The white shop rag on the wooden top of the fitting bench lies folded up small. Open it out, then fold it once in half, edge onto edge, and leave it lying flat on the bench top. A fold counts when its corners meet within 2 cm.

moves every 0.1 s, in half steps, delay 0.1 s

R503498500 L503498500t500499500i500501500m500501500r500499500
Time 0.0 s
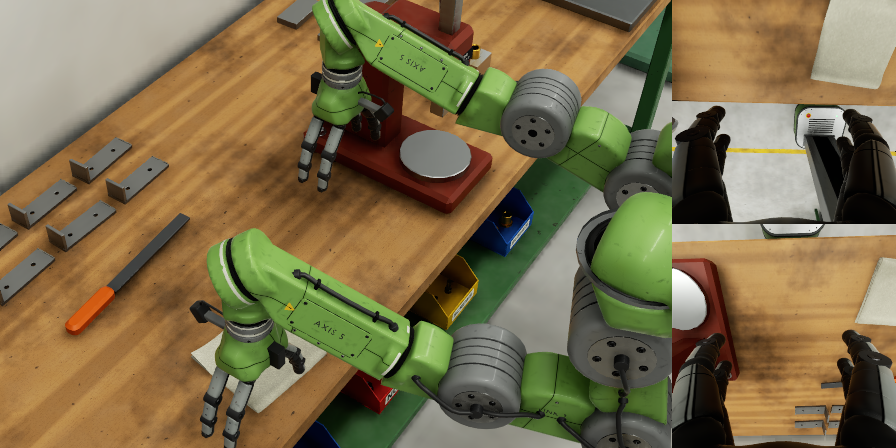C545 R510774555500600500442500418126t518426647i518574647m482574647r482426647e580729527 L481785447500600500558500582126t518574647i518426647m482426647r482574647e551749429

R497506490502502501500t500506500i500494500m500494500r500506500 L494500508502504501500t500494500i500506500m500506500r500494500
R486516478505502506500t500512500i500489500m500489500r500511500 L483500520505508506500t500488500i500512500m500512500r500488500
R472532460508504510500t500511500i500489500m500489500r500511500 L467502536509514509500t500489500i500511500m500511500r500489500
R459544444511506512500t500509499i500490499m500490499r500510499 L451504549514522512500t500491500i500511500m500511500r500489500
R453550435514508515500t500506500i500489500m500489500r500511500e492536477 L443506557514526515500t500494500i500511500m500511500r500489500e460514516
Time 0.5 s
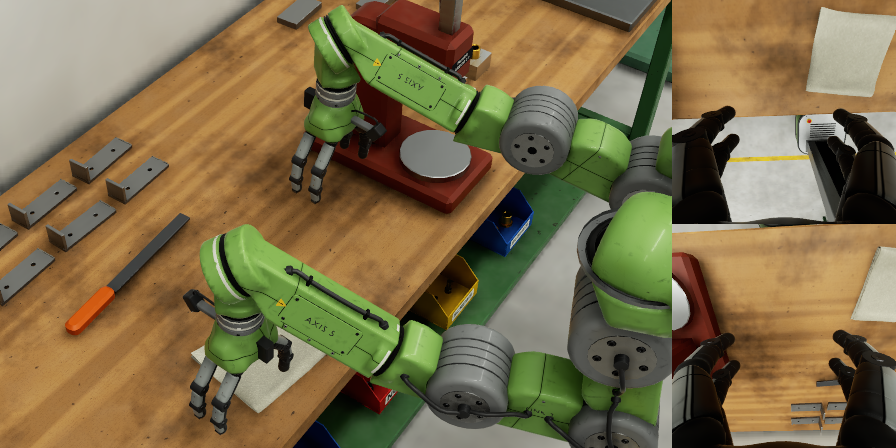C545 R503780548495600506440501420105t518439647i518560647m482560647r482439647e578737522 L473786454495600506566499575105t518560647i518440647m482440647r482560647e545753432

R451552434516508516500t500505500i500489500m500489500r500511500 L440506561516526516500t500495500i500511500m500511500r500489500
R452552432515508518500t500505500i500488500m500488500r500512500 L440506561517524517500t500495500i500511500m500511500r500489500
R452554432515508518500t500507500i500489500m500489500r500511500 L441504559517524517500t500493500i500511500m500511500r500489500
R453554435513508516500t500508500i500489500m500489500r500511500 L444504559514522515500t500492500i500511500m500511500r500489500
R455558439510506514500t500508500i500488500m500488500r500512500 L445504557512518514500t500492500i500511500m500511500r500489500
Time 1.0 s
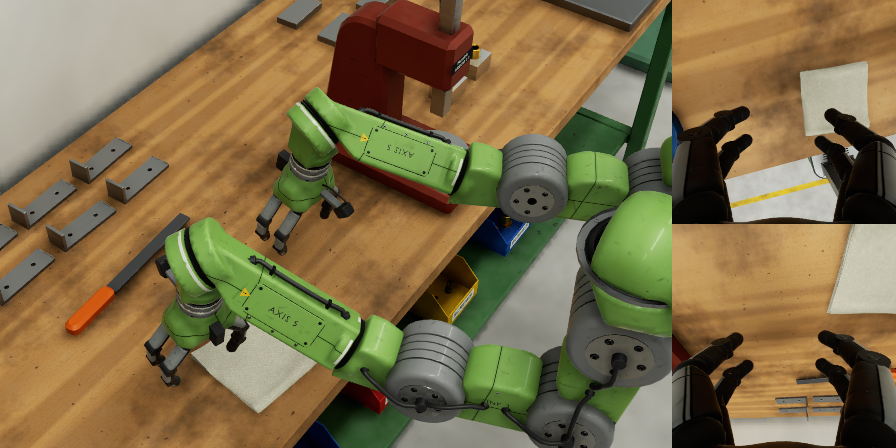C545 R489795530483596520433503426078t518450647i518543647m482543647r482457647e576748509 L456788471486597522581498558077t518550647i518457647m482457647r482543647e534754436

R462554449506504509500t500509500i500488500m500488500r500512500 L454504548508512510500t500492500i500512500m500512500r500488500
R474544464t500509500i500488500m500488500r500512500e481520482 L469502534t500491500i500512500m500512500r500488500e483494510
R487526481t500509500i500495500m500495500r500505500 L485500521t500491500i500505500m500505500r500495500
Rt500511500i500495500m500495500r500505500 Lt500489500i500505500m500505500r500495500
R503496500i500499500m500499500r500501500 L503492502i500501500m500501500r500499500
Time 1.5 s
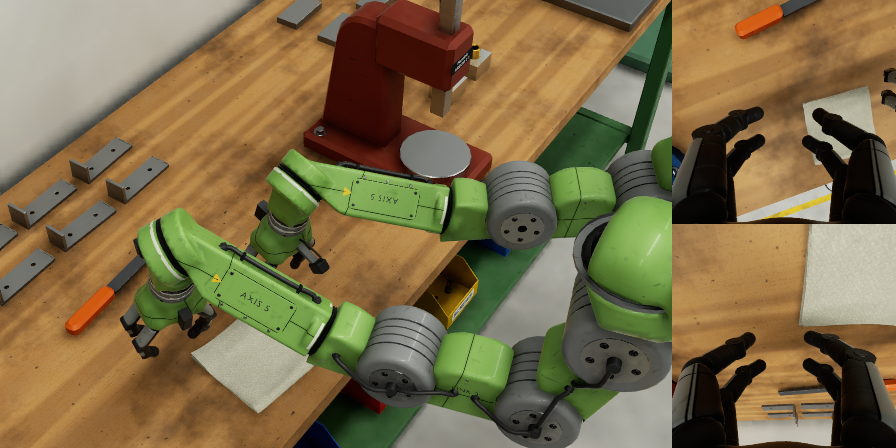C545 R482805522480595523432503427050t518464647i518530647m482530647r482470647e573752505 L448789479484595525584500554050t518536647i518470647m482470647r482530647e529752440

Rt500508498i500484496m500484496r500516496 L506496499502500501500t500491498i500516496m500516496r500484496
Rt500502500i500499500m500499500r500501500 Lt500497500i500501500m500501500r500499500
Rt500505499i500495499m500495499r500505499 Lt500494499i500506499m500506499r500494499
Rt500501501i500506502m500506502r500494502 L502500501t500499500i500494501m500494501r500506501
Ri500504501m500504501r500496501
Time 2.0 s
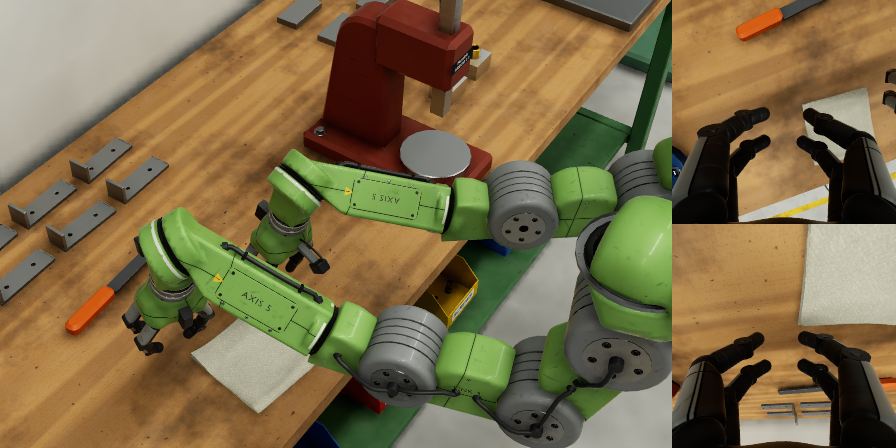C545 R482805522479595523432502427035t518472646i518524646m482524646r482476646e573752505 L448789478484595526584500554034t518527646i518477646m482477646r482523646e529753439

R506498502 Lt500501501
Ri500502500m500502500
hold
hold
R504498501
R501500498
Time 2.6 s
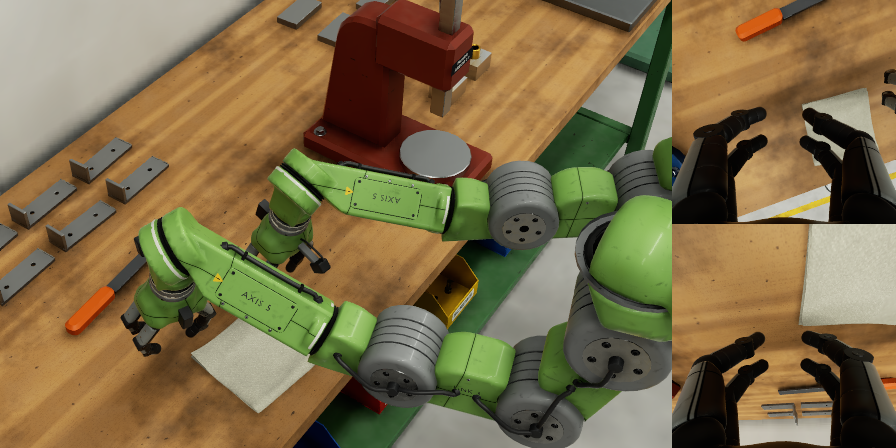C545 R483805522479595522432502427040t518472647i518528647m482528647r482473647e573752505 L448789479483595526584500554039t518528647i518472646m482472646r482528646e529753439

R492508484
R480520469
R473532459
R471536458
R484528474500500503500
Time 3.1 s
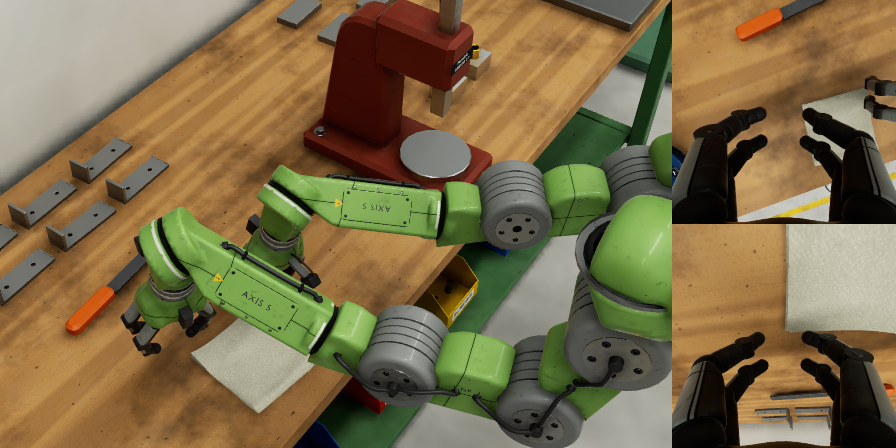C545 R478809516480595523432503427040t518472647i518528647m482528647r482473647e569749502 L448789479483595526584500554039t518528647i518472646m482472646r482528646e529753439

R499516492
R504508501
hold
hold
hold
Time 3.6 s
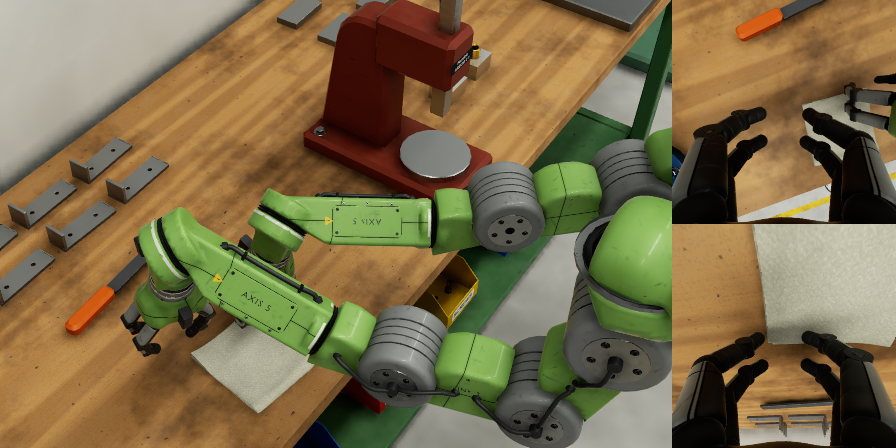C545 R476814513479595523432502427040t518472647i518528647m482528647r482473647e567748500 L448789479483595526584500554039t518528647i518472646m482472646r482528646e529753439

hold
hold
R506496499
hold
hold
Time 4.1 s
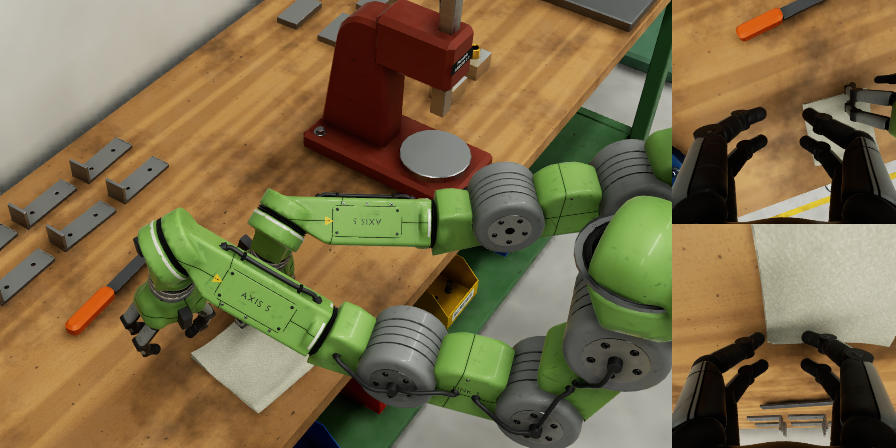C545 R476814513479595523432502427040t518472647i518528647m482528647r482473647e567749500 L448789479484595526584500554039t518528647i518472646m482472646r482528646e529753439

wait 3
R504500501
R504502501500498500500
R503502502
R503502502
R503502502
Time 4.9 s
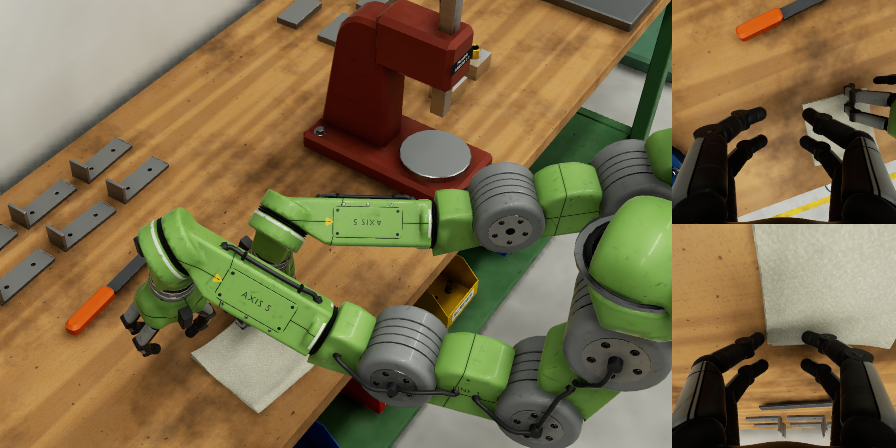C545 R476815513479595523433503426040t518472647i518528647m482528647r482473647e567749500 L448789479484595526584500554039t518528647i518472646m482472646r482528646e529753439

hold
R503500502
hold
R504500501
hold
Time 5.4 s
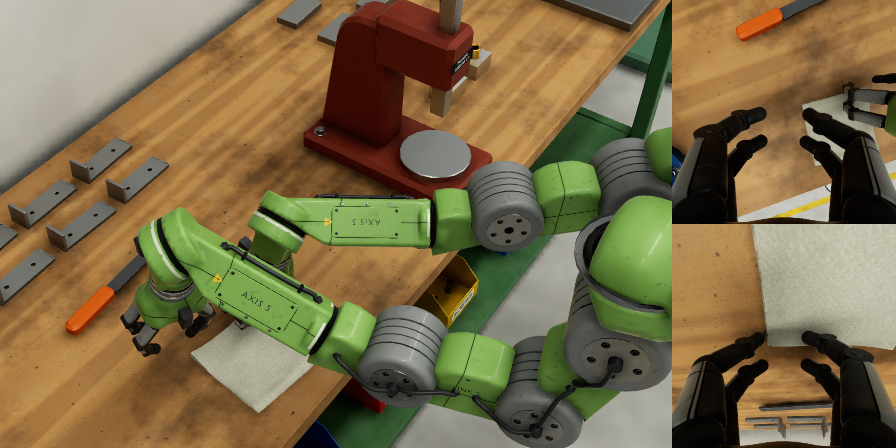C545 R475815513479595523433502426040t518472647i518528647m482528647r482473647e566748501 L448789479484595526584500554039t518528647i518472646m482472646r482528646e529753439

hold
hold
R504500501500502500500
hold
R504500501
Ri500501500
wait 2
R503502502
hold
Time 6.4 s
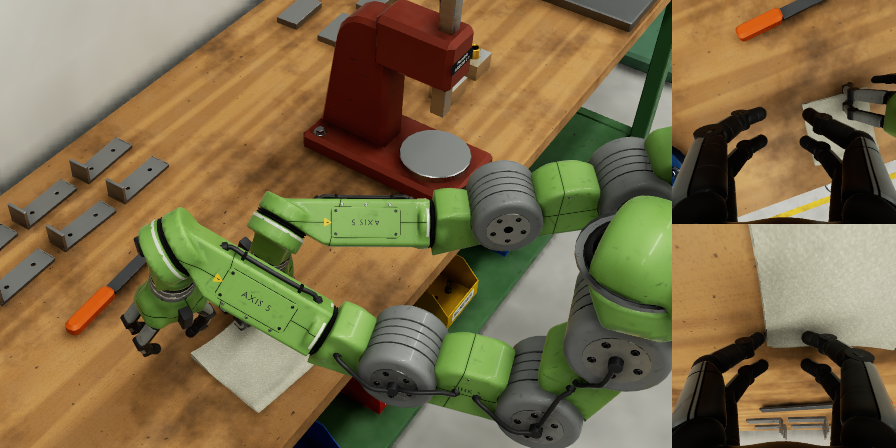C545 R475816513479595523432502427040t518472647i518528646m482528647r482473647e566748501 L448789479483595526584500554039t518528647i518472646m482472646r482528646e529753439

R504500501
hold
Rt500501500m500499500r500501500
Rt500502499i500499500m500497499r500503499
Rt500505499i500494499m500492498r500508498
Rt500501500i500500501m500499500r500501500
Rt500503500i500496500m500496500r500504500
R506500502t500504499i500495499m500495499r500505499
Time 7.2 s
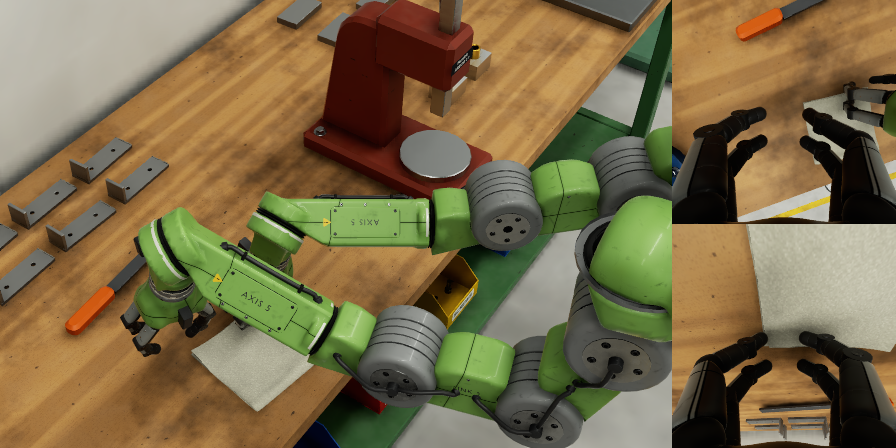C545 R475816513479595523432502427034t518475646i518525646m482524646r482477646e566748501 L448789479484595526584500554039t518528647i518472646m482472646r482528646e529753439

hold
Rt500504499i500495499m500495499r500505499
hold
R503500500t500502500i500497500r500503500
Rt500502500m500498500
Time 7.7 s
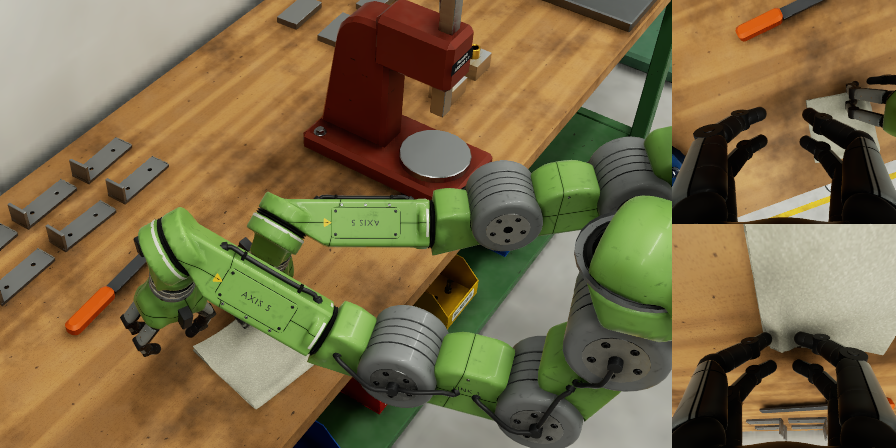C545 R475816513479595523432502427022t518480645i518519644m482517645r482484645e566748501 L448789479484595526584500554039t518528647i518472646m482472646r482528646e529753439

R504498501
Ri500500501m500500501r500500501
Rt500500501i500501501m500501501r500498501
R504500501501500498500t500499501m500502501
R504500501506500495500i500501501
R503500500509500491500
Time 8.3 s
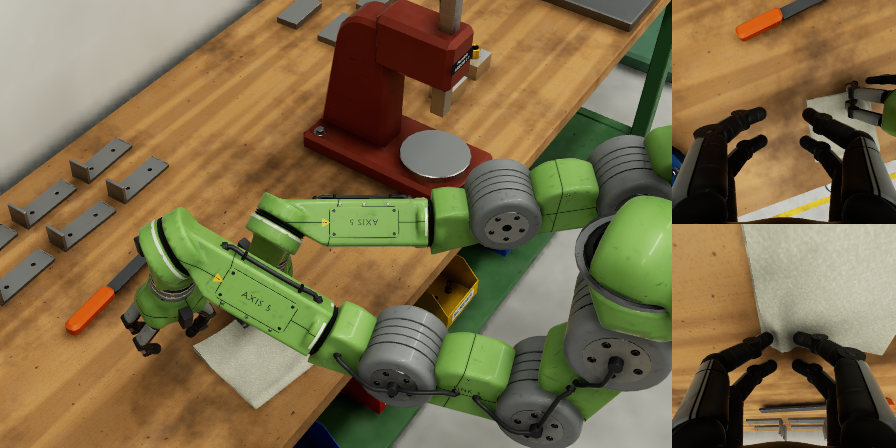C545 R475816513481595524432505427021t518481646i518518645m482517646r482483646e564746500 L448789479483595526584500554039t518528647i518472646m482472646r482528646e529753439

R504500498510500490500
R507500500i500502501
hold
R509500501
hold
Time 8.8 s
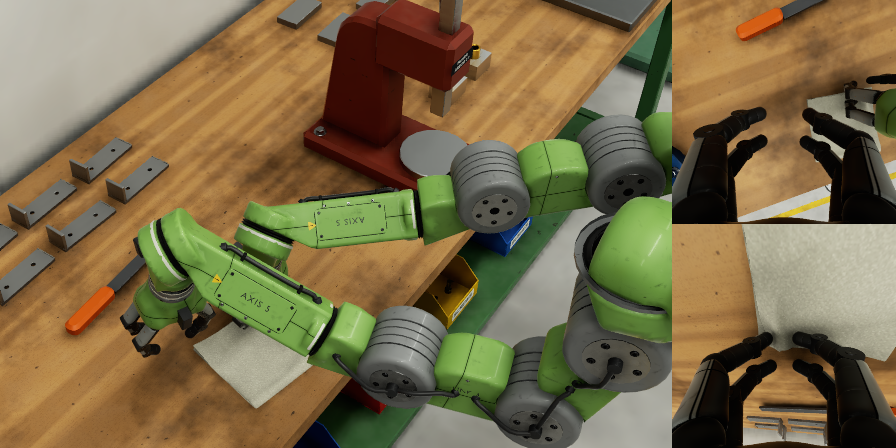C545 R475816513485595528432511427021t518481646i518518645m482518646r482483646e560737499 L448789479484595526584500554039t518528647i518472646m482472646r482528646e529753439

hold
R507498500502502501500m500501500r500499500
R507498500505502503500t500501501i500501502m500500501r500499501e506522495
R507496500505502503500t500501500i500500501m500498500r500502500e509530494
R507496500504502505500t500504498i500496499m500493498r500506498e508524496
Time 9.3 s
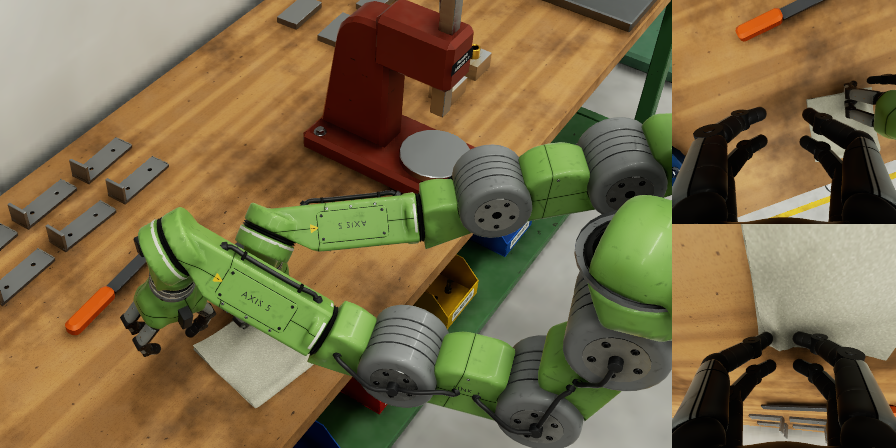C545 R475816513484594530431512428020t518481647i518518646m482518646r482483646e561741498 L448789479484595526584500554039t518528647i518472646m482472646r482528646e529752439

R506496502504502505500t500505499i500495499m500493498r500507498e505516496
Ri500496499
R507496500502502501500t500502500
Rt500502500i500498500m500497500r500503500
R506494499502500501500i500498500
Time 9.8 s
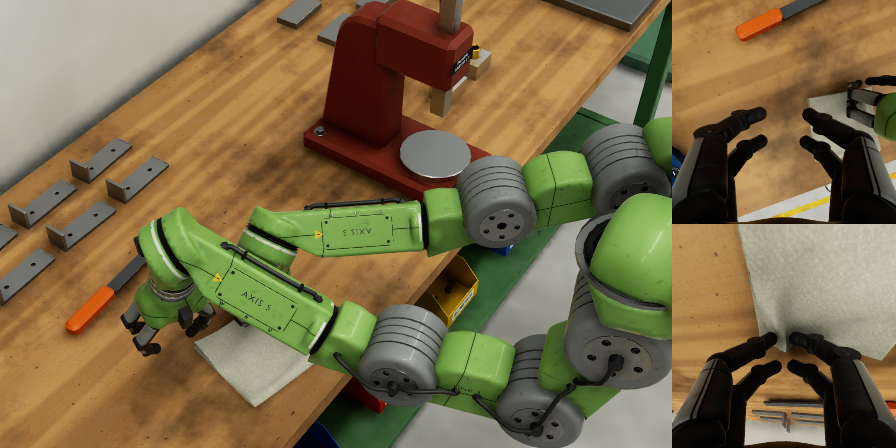C545 R475815513483593532430512430011t518486645i518513644m482511644r482490644e563743497 L448789479484595526584500554039t518528647i518472646m482472646r482528646e529752439

Rt500502500i500498500
Rt500502500i500497500m500498500r500502500
R506498502i500498500m500499500
Ri500500501m500500501r500500501
Rm500501501
Ri500501501r500499501
hold
R507496500m500501500
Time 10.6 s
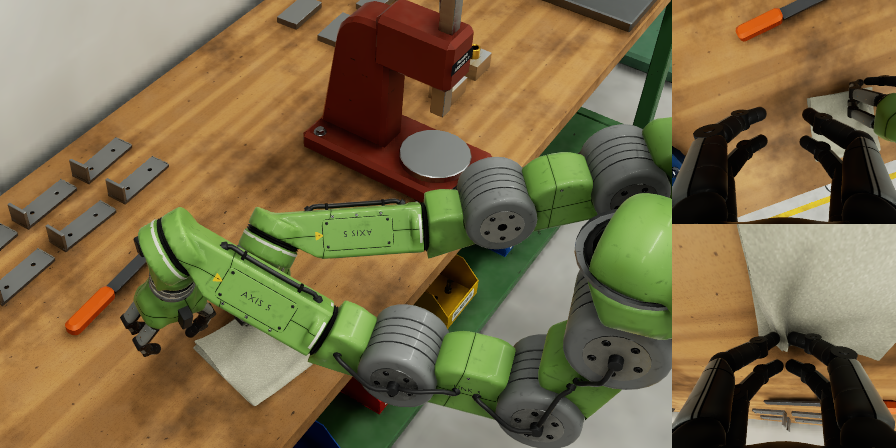C545 R475815513483593533430512430008t518488646i518512646m482509645r482491646e563744497 L448789479484595526584500554039t518528647i518472646m482472646r482528646e529752439

R509496501t500499500i500501500r500499500
hold
Rt500499501m500501501
hold
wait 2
R506494502497500505500r500500501
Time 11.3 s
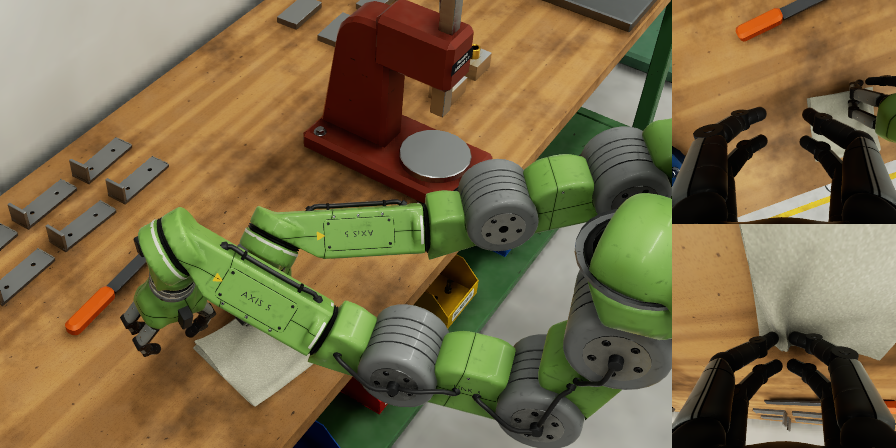C545 R475815513483593533430512430010t518487647i518513646m482511646r482490646e563745497 L448789479484595526584500554039t518528647i518472646m482472646r482528646e529752439

R506492502494498505500
R508494503495498504500
Rt500501500
hold
R504498498
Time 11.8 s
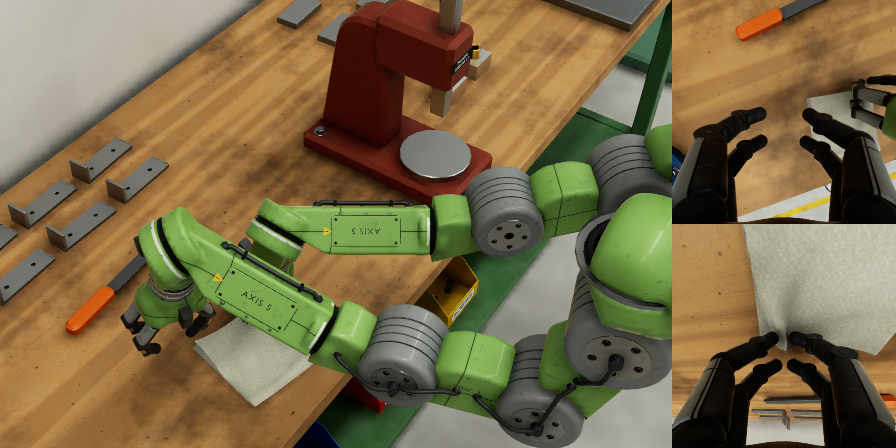C545 R476814514480593530430508429010t518488647i518513646m482511646r482490647e566749499 L448789479483595526584500554039t518528647i518472646m482472646r482528646e529752439

Rm500499500
Rt500502499i500497500m500497499r500503499
Rt500505498i500492498m500492497r500508497
Rt500509497i500488496m500488495r500512495
Rt500508497i500489495m500489495r500511495
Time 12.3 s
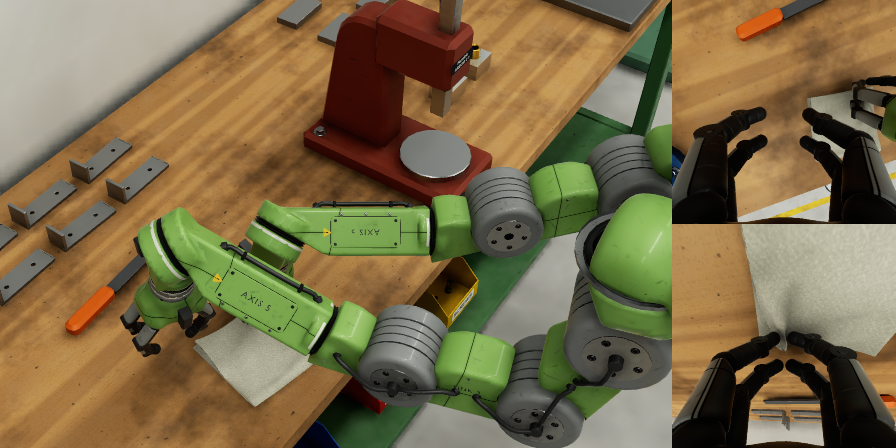C545 R476814513480593530430508429004t518490646i518510646m482508645r482493646e566749498 L448789479484595526584500554039t518528647i518472646m482472646r482528646e529752439

Ri500491496
Ri500490496m500490496
Rr500510496
R504494501
R504490501t500506498
R504486501t500507497m500490495r500511495
R504484501
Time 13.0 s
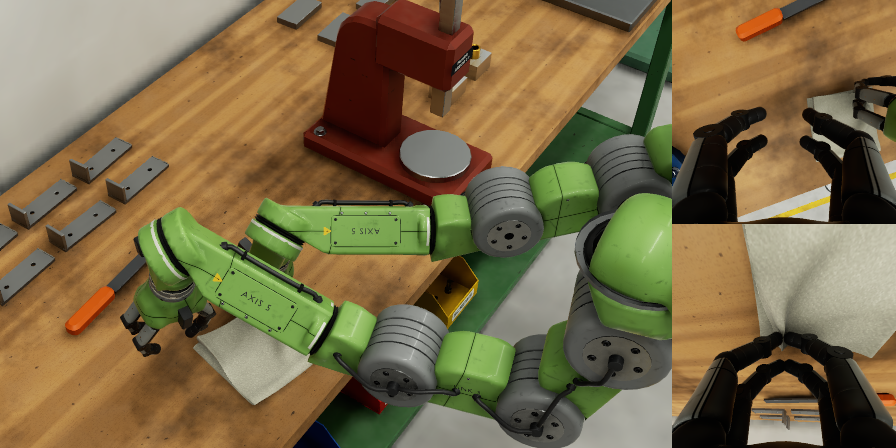C545 R476813513480593530430508429000t518492645i518508645m482506645r482495645e566749498 L448789479484595526584500554039t518528647i518472646m482472646r482528646e529752439

Rm500489495
hold
hold
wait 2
R506492499501494506500 L502496501500502500500t500498499i500502500m500502500r500498500
R508486496503488510500 L497496500498504499500t500495499i500505499m500505499r500495499
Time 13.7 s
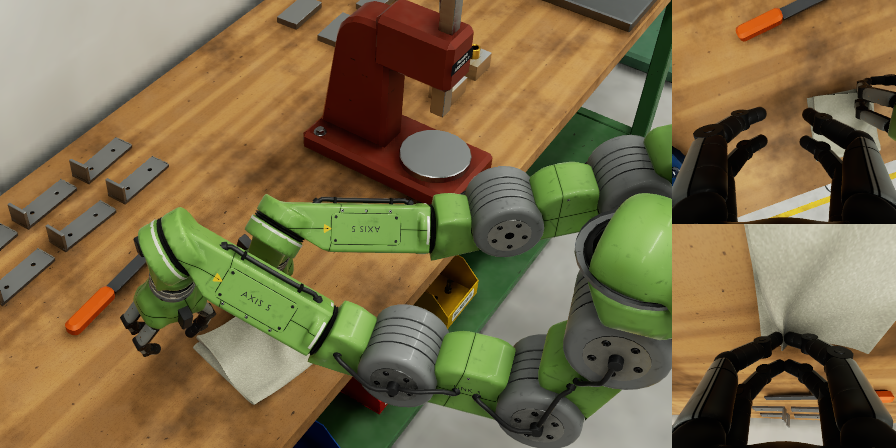C545 R475812513479593530431507428000t518492645i518508645m482506645r482495645e567751498 L448789479484595526584500554039t518528647i518472646m482472646r482528646e529752439

R510484492506482516500 L494498501498506499500t500499500i500501500m500501500r500499500
R511478488507476522500 L493498503498508499500t500496499i500505499m500505499r500495499
R513478485508474523500 L490496503497510498500t500501501i500499501m500499501r500501501
R513476482507474525500 L490498503497510498500
R516480474508474523500 L490498503497510498500
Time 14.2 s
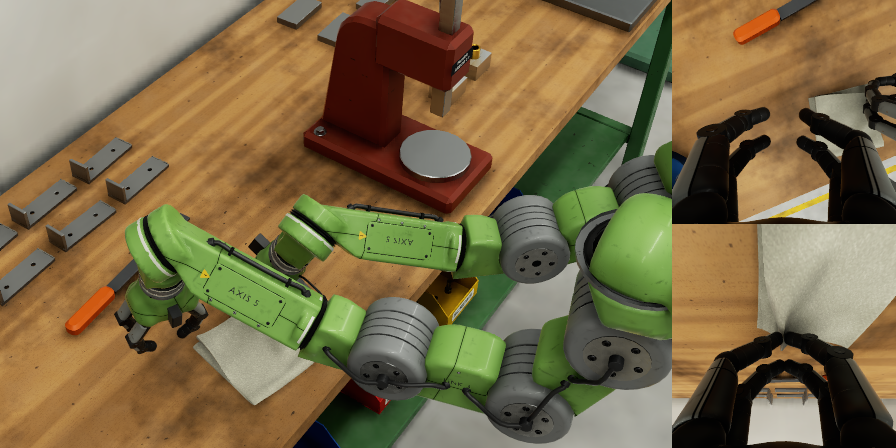C545 R477806510458586528445501416000t519492645i518508645m482506645r482495645e581766498 L445788479488596525588499548033t518524647i518476646m482476646r482524646e524748441

R519480467510474524500 L492498504497510498500t500501500
R520478461512474525500 L494498505497512498500r500501500
R522480462512474525500 L494498505497512498500
R525482461509474526500 L497496508498512496500
R526486462509476526500 L500496510498512496500
